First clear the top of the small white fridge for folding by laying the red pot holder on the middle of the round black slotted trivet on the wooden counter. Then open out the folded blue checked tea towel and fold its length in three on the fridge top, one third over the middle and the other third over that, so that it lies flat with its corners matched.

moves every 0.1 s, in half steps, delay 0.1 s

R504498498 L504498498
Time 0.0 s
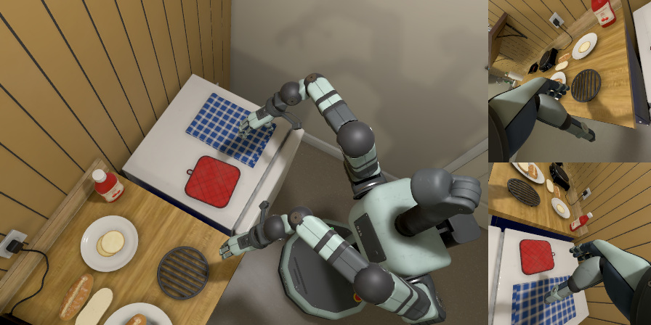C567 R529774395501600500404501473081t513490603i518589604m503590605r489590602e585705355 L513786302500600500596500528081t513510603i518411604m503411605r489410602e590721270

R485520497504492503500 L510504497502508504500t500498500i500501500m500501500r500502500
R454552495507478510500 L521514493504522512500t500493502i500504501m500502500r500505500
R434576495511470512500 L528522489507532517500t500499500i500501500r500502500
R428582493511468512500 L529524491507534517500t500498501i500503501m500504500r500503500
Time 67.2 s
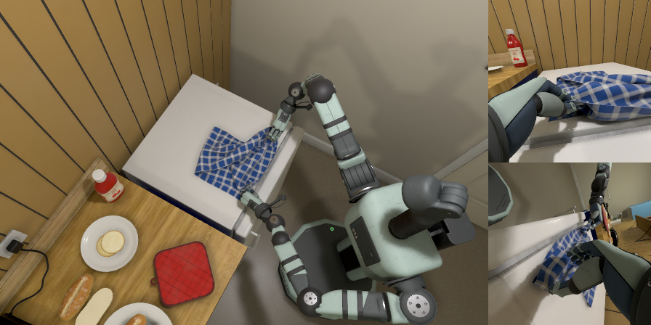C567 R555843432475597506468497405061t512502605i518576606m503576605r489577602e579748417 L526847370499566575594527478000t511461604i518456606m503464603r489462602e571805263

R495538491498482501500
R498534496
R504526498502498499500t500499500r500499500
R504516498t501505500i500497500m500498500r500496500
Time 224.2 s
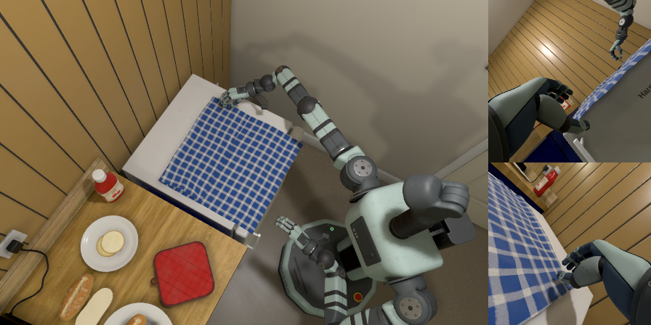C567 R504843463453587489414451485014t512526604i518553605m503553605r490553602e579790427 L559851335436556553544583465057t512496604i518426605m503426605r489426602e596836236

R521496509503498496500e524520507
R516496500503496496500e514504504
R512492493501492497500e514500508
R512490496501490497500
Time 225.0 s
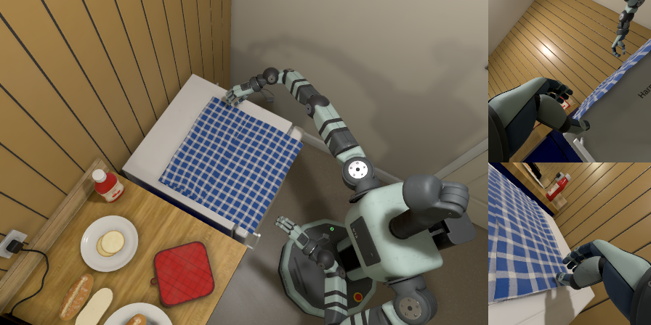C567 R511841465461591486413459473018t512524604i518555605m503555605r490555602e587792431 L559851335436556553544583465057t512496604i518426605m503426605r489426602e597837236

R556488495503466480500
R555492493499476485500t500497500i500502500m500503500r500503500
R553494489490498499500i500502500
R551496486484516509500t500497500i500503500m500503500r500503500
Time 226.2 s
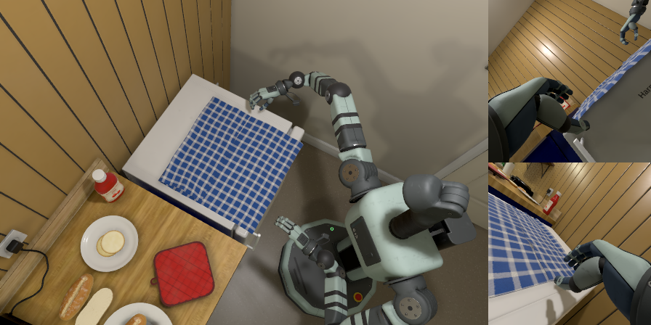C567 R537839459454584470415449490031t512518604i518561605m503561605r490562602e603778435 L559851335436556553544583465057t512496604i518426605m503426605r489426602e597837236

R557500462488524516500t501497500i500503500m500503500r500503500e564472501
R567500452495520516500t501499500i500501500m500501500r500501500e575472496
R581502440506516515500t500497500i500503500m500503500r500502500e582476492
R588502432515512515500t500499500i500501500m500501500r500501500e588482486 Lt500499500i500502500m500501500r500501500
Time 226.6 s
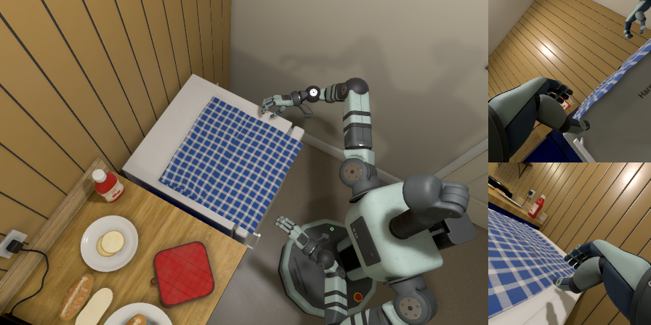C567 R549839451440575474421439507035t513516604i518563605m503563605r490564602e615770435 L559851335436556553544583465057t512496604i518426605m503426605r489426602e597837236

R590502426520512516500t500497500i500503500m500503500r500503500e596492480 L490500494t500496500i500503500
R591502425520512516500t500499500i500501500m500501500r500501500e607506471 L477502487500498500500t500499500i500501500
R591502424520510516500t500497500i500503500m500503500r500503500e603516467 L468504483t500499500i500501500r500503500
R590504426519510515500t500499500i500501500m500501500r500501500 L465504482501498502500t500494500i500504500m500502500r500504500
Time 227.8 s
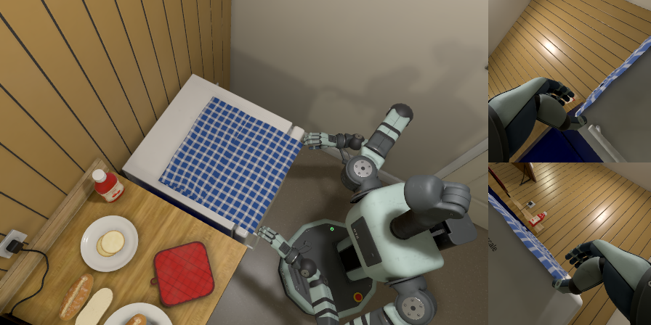C567 R590853420420559502441420501044t512512604i518568605m503568605r489568602e659786420 L541853326433554551543584467042t513487605i518434605m504432605r490433602e592830231

L499500498t500497500i500502500m500502500r500501500
Lt500502500i500499500m500502500
hold
hold
hold
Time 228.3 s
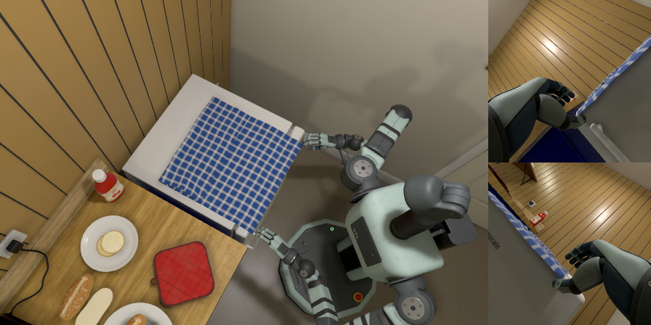C567 R590854420420560501440420501044t512512604i518568605m503568605r489568602e659788420 L540854326433554551544584467039t513486605i518435605m504434605r490434602e592829231

hold
L502500499
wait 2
R484506500t500501500i500499500m500499500 L480502513t500499500m500501500r500501500
R464514501t500504500i500496500m500496500r500496500 L461506524t500496500i500504500m500504500r500504500
R454514504t500505500i500495500m500495500r500495500 L455506527t500499500i499500500m500501500r500505500
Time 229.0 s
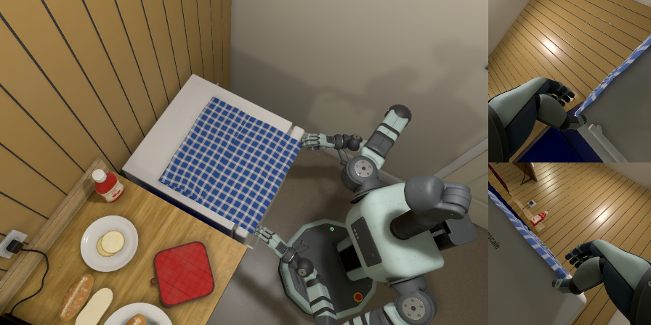C567 R587855420420560501440420501043t512512604i518567605m503567605r489568602e658789421 L537854328433554551543584468039t513486605i518435605m504435605r490434602e591829232

R457506505t500505500i500495500m500495500 L461504521t500495500i500503500m500501500r500505500e491502525
R471494502t500504500i500495500m500495500r500495500 L477498512t500499500i500501500m500501500r500501500
R487484500t500503500i500495500m500495500r500495500 L491492505t500496500i500505500m500505500r500503500
R498480501t500503500i500495500m500495500 L499486498t500496500r500505500
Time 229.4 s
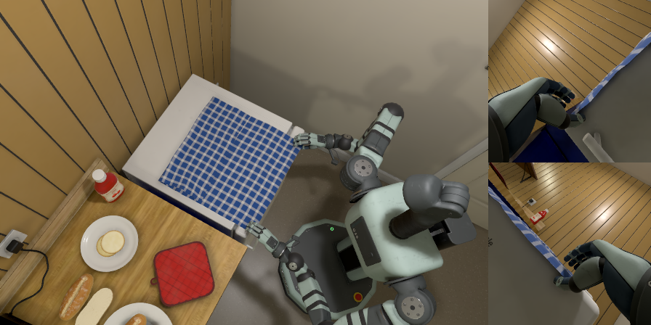C567 R579856421420560501440420501031t513517604i518561605m503561605r489562602e654791424 L530855332433554551544584467033t513483605i518438605m504437605r490439602e589829238

R503482501t500503500i500495500m500495500r500496500e503482501 L501484497t500495500i500504500m500505500
R503484501t500503500i500495500m500495500r500496500e507488496 L500484500t500495500i500504500m500505500r500505500
R503484501t500503500i500495500m500495500r500496500e504488498 L496486502t500495500i500504500m500505500r500505500
Rt500504500i500495500m500495500r500496500e498494501 L495490503t500496500i500504500m500505500r500505500
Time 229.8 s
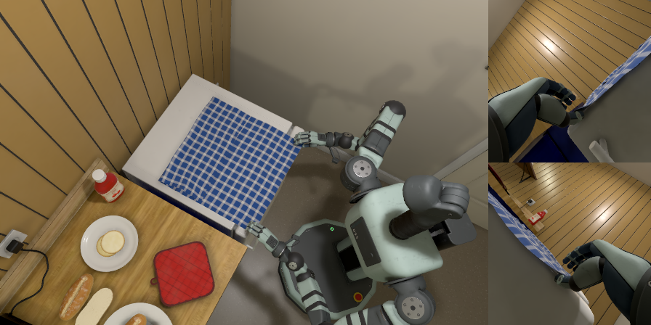C567 R579852422420560502440420501022t513520604i518555605m503555605r489557602e654788424 L529852332433554551544584467022t513478605i518443605m504443605r490445602e588828237

Rt500505500i500495500m500495500r500496500 L494498501t500496500i500504500m500505500r500505500
R503500501i500496500m500496500r500496500 L497500499t500495500i500504500m500505500r500505500
R504502500t500504500i500495500m500495500r500496500 L504502498t500495500i500504500m500505500r500505500
R506504499t500504500i500495500m500495500r500496500 L505504497t500495500i500505500m500505500r500505500
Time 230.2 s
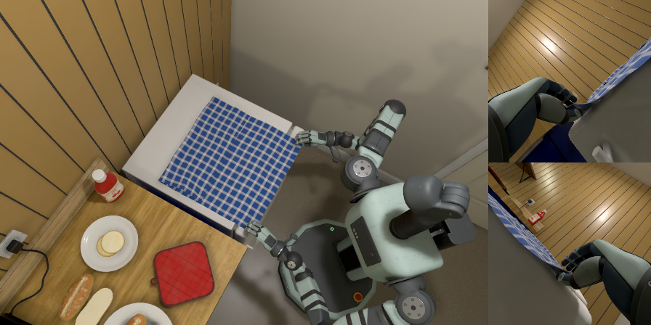C567 R579852422420560502440420501012t513525604i518550605m503550605r489552602e654786424 L528852333433554550544584467012t513473605i517447605m504449605r490451602e587827238

R506504499t500504500i500495500m500495500r500496500 Lt500495500i500505500m500505500r500505500
Rt500504500i500494500m500495500r500495500 L504500498t500495500i500505500m500505500r500505500
Rt500504500i500494499m500495500r500495500 Lt500495500i500505500m500505500r500506500
Rt500504500i500494499m500495500r500495500 Lt500495500i500505500m500505500r500506500
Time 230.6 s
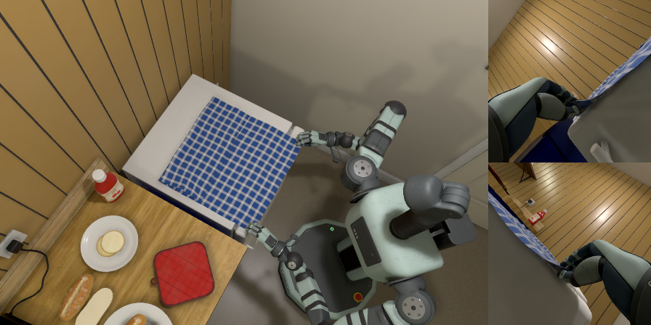C567 R580852422420560502440420501002t513529604i518544606m503544605r489547602e654787424 L529852332433554551544584467001t513467605i517453605m504455606r490457603e587828238

Rt500504500i500495498m500495499r500495500 Lt500494500i500505500m500506500
R503488496t500505500m500496500r500495500 L503488496t500493499i500506499m500506499
R504476495t500507500r500495500 L505476497i500508498
R509468495t501510497i499495498m501497499 L507468496t501488497m500505498
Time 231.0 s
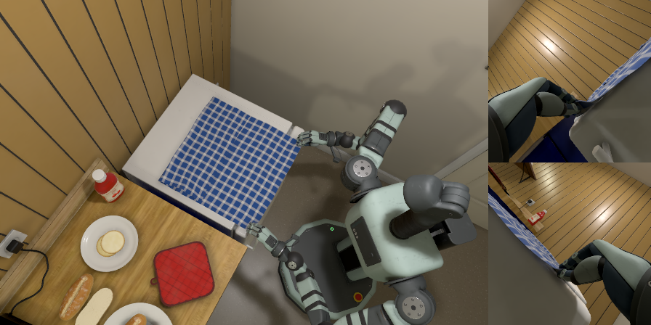C567 R580851422420560502440420501000t512529606i518539604m503539606r489541602e654787424 L529851332433554551544584467000t512467606i518455606m503459607r490462603e587827237

R509468495t502518493i498492496m501495497 L508470493t502481494i499511496m500507497
R507480496t503524490i498489495m501493496 L506478494t503474490i498514494m501509495
Ri499489495 Lt503474490
R502498499 Li498514494
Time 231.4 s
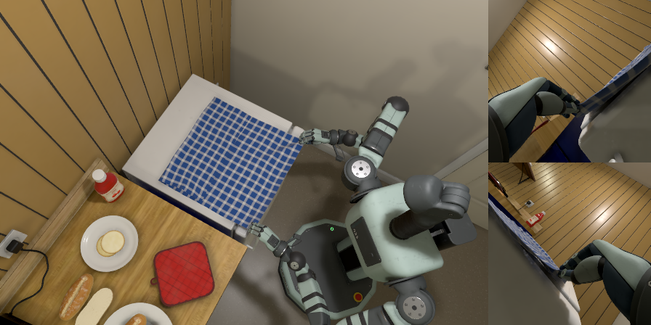C567 R581846421420560502440420501000t511530605i517538604m502538605r489538602e654781424 L530846332433554551544584468000t511465606i518457606m503460607r490462602e586824235

hold
hold
hold
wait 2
R517484493500500491500 L521482493501500497500
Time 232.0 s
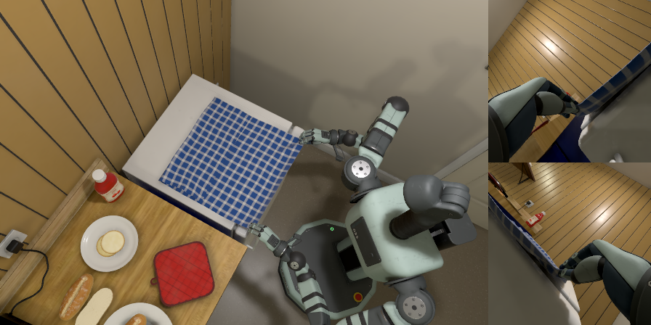C567 R581846421420560502440420501000t511531605i517538604m502538605r489538602e654781424 L530846332433554551544584467000t510464605i515456606m504460607r490462602e586824235

R530468488499498482500 L540466485499502494500
R535462485500498479500 L547458481498502492500
R535462485500498479500 L547458481498502492500e506486469
R535462488498498480500 L548458483499502494500
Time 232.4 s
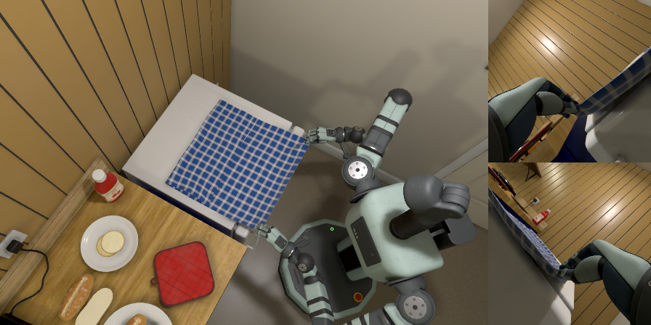C567 R587840419428569501431428500000t511531605i517539604m502538605r489538602e651769424 L537839329436558551547581466000t510464605i515456606m504460607r490462602e586822230

R535462488498498480500 L548458483499502494500
R535464488500500479500 L546458484499502494500
R536464487500500479500 L546458484498502492500
R535462485500498479500 L548460483498502492500
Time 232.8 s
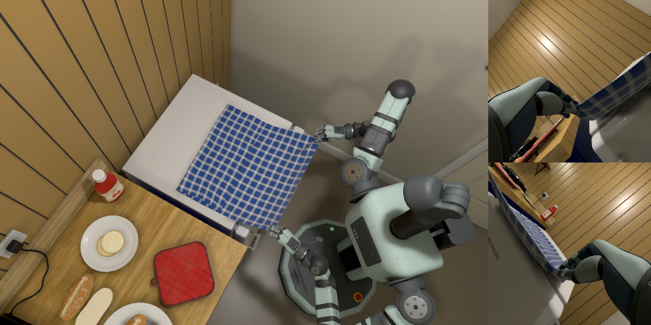C567 R595833417440580500420440500000t511531605i517539604m502538605r489538602e645752421 L547830326440562551551579465000t510464605i515456606m504460607r490462602e588819225

R534462486500498479500 L548458483498502492500
R535464488500498479500 L546458484499502494500
R533466489498498480500 L544462485497502495500
R520478491 L528476489498502496500
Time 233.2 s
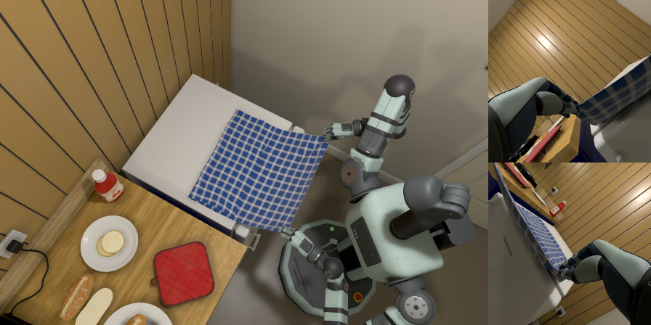C567 R602825415453588500412453499000t511532605i517539604m502538605r489538602e637738416 L557822323444566551555575463000t510464605i515456606m504460607r490462602e588817222

hold
R502498499500500500500
hold
hold
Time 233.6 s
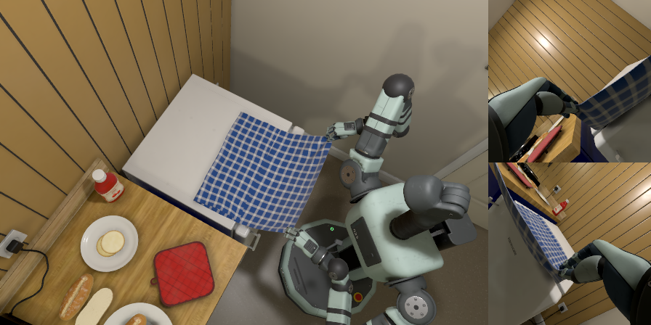C567 R604823414456590499410456499000t511532605i517539604m502538605r489538602e634734413 L559820322445567551555574462000t510464605i515456606m504460607r490462602e589817221

hold
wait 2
R505496497499498498500 L504484500499508494500
R509492495498498496500 L505468502497514490500
R511490494497496495500 L504462500496516488500
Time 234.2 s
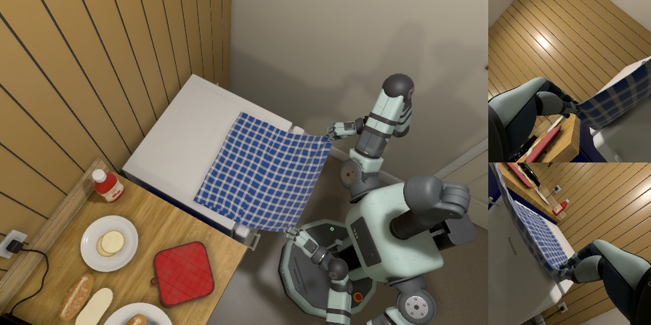C567 R604823414456590499410456499000t511532605i517539604m502538605r489538602e634734413 L560819322447567552555573461000t510464605i515456606m504460607r490462602e587812220

R511490494497496495500 L505466497495516487500
R509490495498498496500 L505466497496514484500
R507488496498498496500 L504466498496512484500
R484488509496498497500 L483474507495504491500
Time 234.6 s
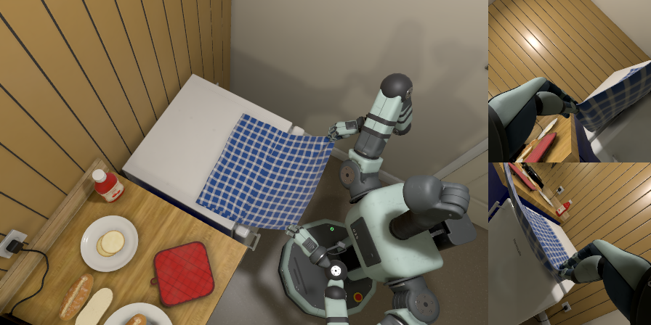C567 R606821413459591496409459497000t511532605i517539604m502538605r489538602e631732412 L560811322459573555557567453000t510464605i515456606m504459607r490462602e584774216

R453488523496500497500 L459484520497492499500
R437490530496502497500 L446490530498486505500e477474554
R433490532495504498500e465488494 L442492531498484505500e475482555
R437488530e474486489 L444490531498484505500
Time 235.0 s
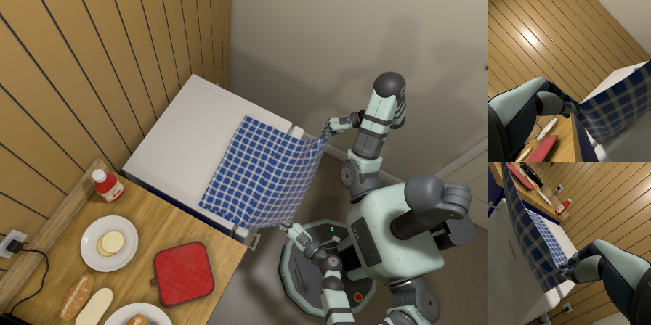C567 R598819417462592493408461498000t511532605i517539604m502538605r489538602e623729412 L552807326459575552560565453000t510464605i515456606m504459607r490462602e583758224

R438484529498502501500 L447488529498484508500
R441486530497502499500 L446492527498484508500
R438488532497504499500 L445500528499484507500
R435490531496504497500 L443506529498486505500
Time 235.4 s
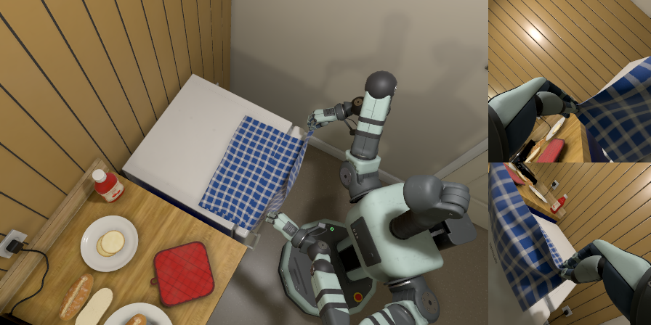C567 R584816424462592491407462501000t511532605i517539604m502538605r489538602e616727410 L539806332449574545561567459000t510464605i515456606m504460607r490462602e579755235

R436488528495502496500 L443510529497490504500
R438488529497502495500 L444514526497490504500
R438488529497502495500 L445518525498490505500
R438490529497502495500 L445518525500492504500e483530544
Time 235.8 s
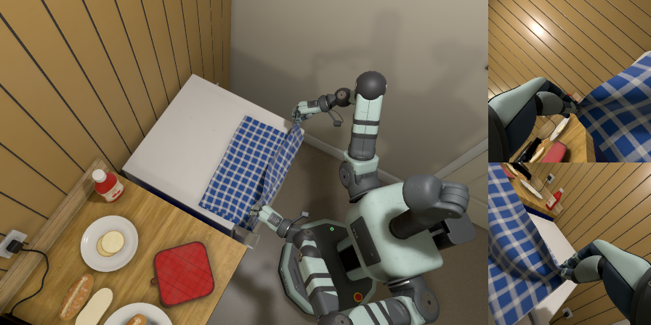C567 R569814431466593489406466503000t511532605i517539604m502538605r489538602e608726409 L526808338443573539563569463000t510464605i515456606m504460607r490462602e575758245

R438492529497502495500 L446520527500492504500
R444500526497504495500 L452524524498492505500
R450508525498504496500 L457526521498494505500
R457518521498504496500 L464528517
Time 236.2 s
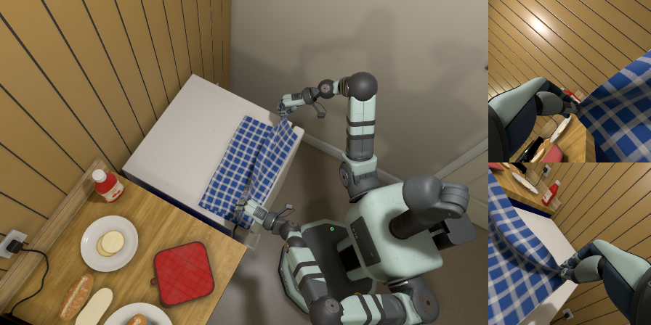C567 R556813437470595488405470506000t511532605i517539604m502538605r489538602e602726408 L514813344439571535563571466000t510464605i515456606m504460607r490462602e571763255

R460524519500506496500 L467530515502500504500
R463530516500506496500 L470532512
R465534515500506496500e468526517 L472536511502500504500
R465536515500506496500 L474536512502500504500
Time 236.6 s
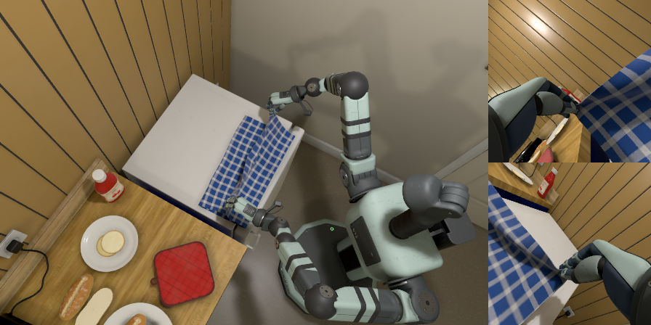C567 R546819442473595487404474510000t511532605i517539604m502538605r489538602e597730411 L505820347437569534561572467000t510464605i515456606m504460607r490462602e570768262

R466536516502506495500 L474536512502502504500e495546525
R466536516500506496500 L473534513e495558516
R467534515500506496500 L474532512504500503500e498564517
R480520509 L485520506
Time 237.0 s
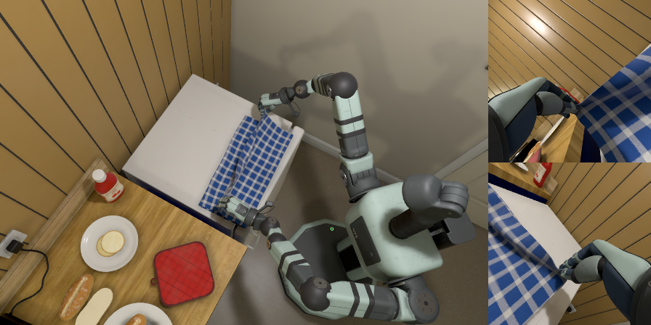C567 R538827445476596488404478514000t511532605i517539604m502538605r489538602e591736415 L499828350436568536559573467000t510464605i515456606m504460607r490462602e569778267

R494506501 L498506501501500502500
L504496498
hold
hold
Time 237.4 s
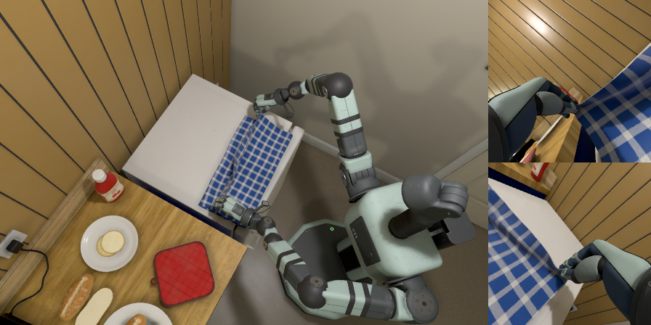C567 R535830447477597489403479515000t511532605i517539604m502538605r489538602e590738416 L497831351435567536559574468000t510464605i515456606m504460607r490462602e569782269

R502498499
hold
hold
L504498498
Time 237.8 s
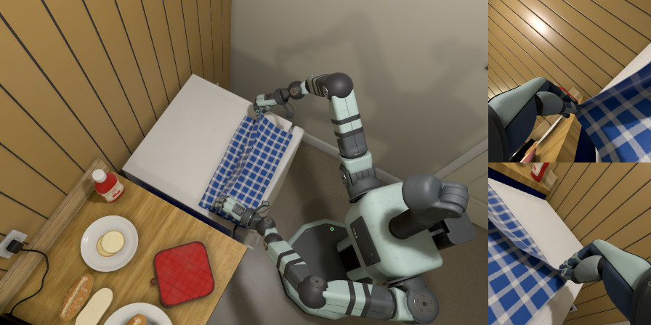C567 R535830447477597489403479515000t511532605i517539604m502538605r489538602e590738416 L497831351435567536559574468000t510464605i515456606m504460607r490462602e569782269

hold
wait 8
Re497504499 Le500506500
hold
Re500506496 Le500506500
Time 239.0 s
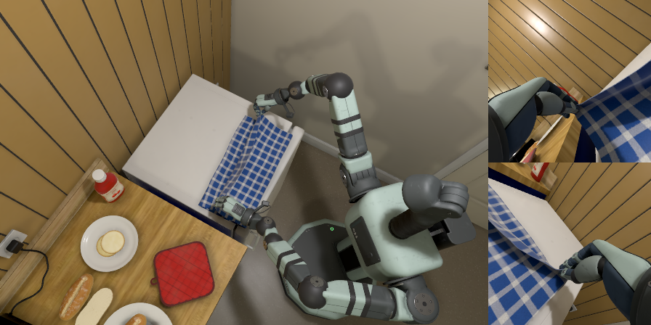C567 R535830447477597489403479515000t511532605i517539604m502538605r489538602e589738416 L497831351435567536559574468000t510464605i515456606m504460607r490462602e569782268

hold
Re500508496 Le500506500
hold
Re502508495 L504498498e499508498
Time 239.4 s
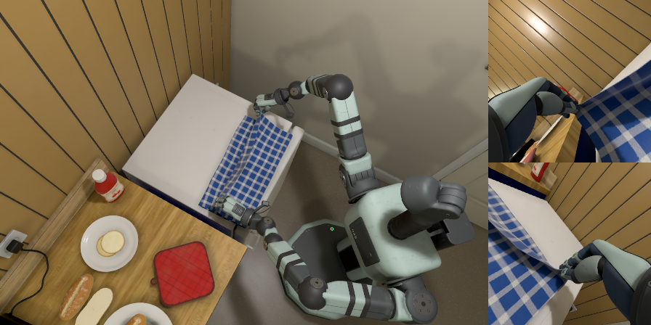C567 R535830447477597489403479515000t511532605i517539604m502538605r489538602e590739415 L497831351435567536559574468000t510464605i515456606m504460607r490462602e569783268

Le500506496
hold
Re500508496 Le499508498
Re502510495 Le501512497
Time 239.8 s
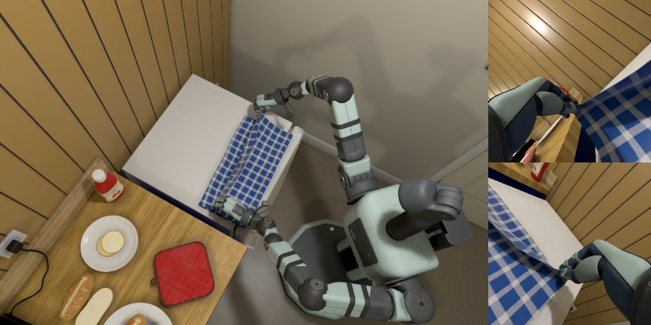C567 R535830447477597489403479515000t511532605i517539604m502538605r489538602e590740413 L497831351435567536559574468000t510464605i515456606m504460607r490462602e569784267

Re502510492 Le501512497
R502496499e501510493 Le501510497
Re502510495 Le501510497
Re502510495 Le502510499
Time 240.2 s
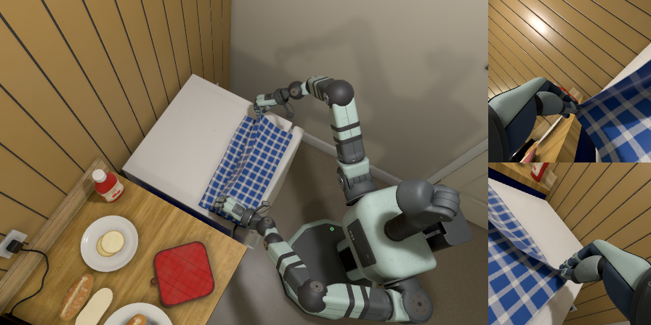C567 R535830447477597489403479515000t511532605i517539604m502538605r489538602e591742411 L497831351435567536559574468000t510464605i515456606m504460607r490462602e569786266

Re503512494 Le502510499
Re502512492 Le502510499
Re502512492 Le501512497
Re502512495 Le501512497
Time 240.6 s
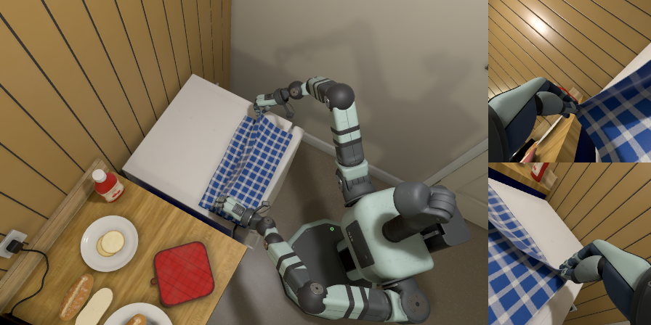C567 R535830447477597489403479515000t511532605i517539604m502538605r489538602e592744410 L497831351435567536559574468000t510464605i515456606m504460607r490462602e569788265

Re502512495 Le501510497
R502498499e503512494 Le502510499
Re503514494 Le502512499
hold
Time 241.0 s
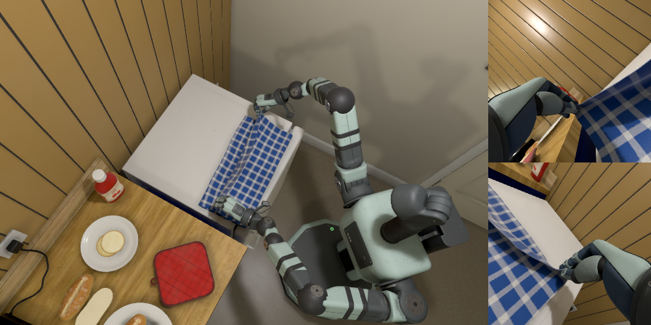C567 R535830447477597489403479515000t511532605i517539604m502538605r489538602e592746408 L497831351435567536559574468000t510464605i515456606m504460607r490462602e569790264

Re502512495 Le502510499
Re502514495 Le502512499
hold
Re503510496 Le500508500
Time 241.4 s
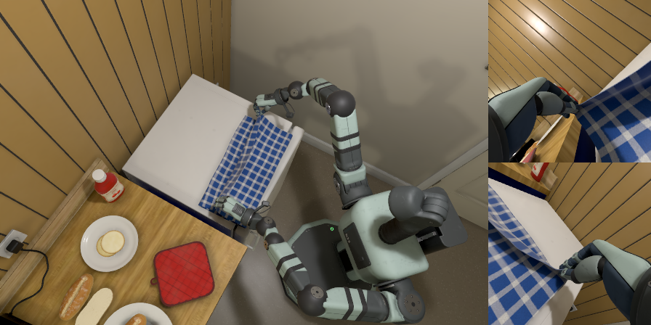C567 R535830447477597489404479515000t511532605i517539604m502538605r489538602e593748406 L497831351435567536559574468000t510464605i515456606m504460607r490462602e570792263

R503500501e482516492
R504500500e446526484
Re430528481
Re445528487
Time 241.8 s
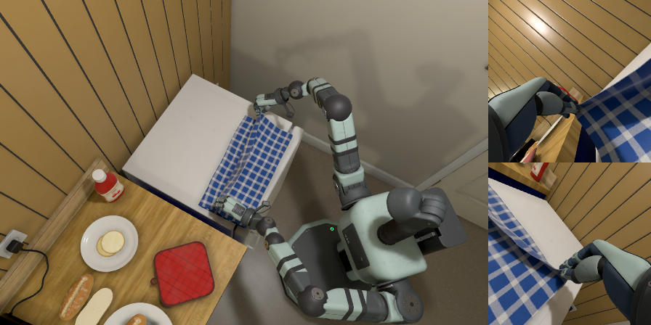C567 R535830447477597489404479515000t511532605i517539604m502538605r489538602e589751404 L497831351435567536559574468000t510464605i515456606m504460607r490462602e570793263

Re465524494 L504498498
Re476520497
hold
Re488512499
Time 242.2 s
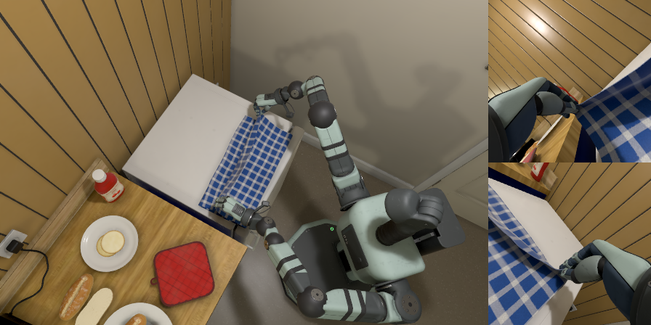C567 R535830447477597489403479515000t511532605i517539604m502538605r489538602e580755401 L497831351435567536559574468000t510464605i515456606m504460606r490462602e570794263

hold
hold
hold
hold
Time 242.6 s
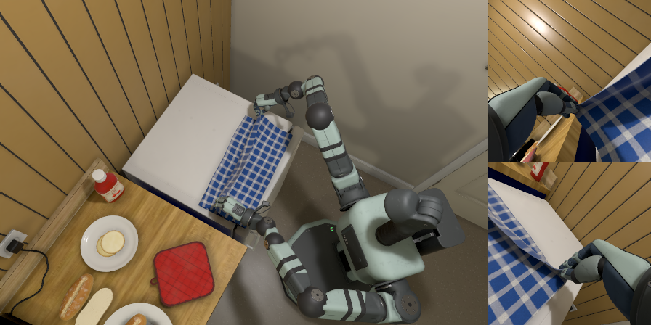C567 R535830447477597489403479515000t511532605i517539604m502538605r489538602e578757401 L497831351435567536559574468000t510464605i515456606m504460607r490462602e570794262

R498506501499500489500 L494504501497500495500
R493512504497498479500 L486508503493498488500
R488514507496498475500 L480512504492498486500
R489516508496500475500e486514503 L481512503492498486500
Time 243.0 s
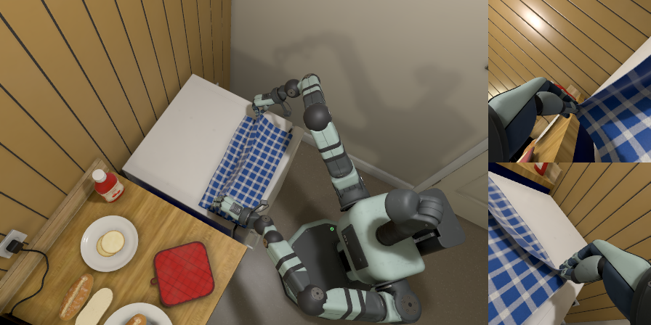C567 R534832447487598488402489514000t511532605i517539604m502538605r489538602e576758400 L495832352439571534563570467000t510464605i515456606m504460607r490462602e570795264

R489518506497502470500 L486516503494498489500
R488518504498502467500 L486518503496498493500
R484520504499502464500 L484520504497498495500
R483524507499504464500 L483520507497498495500
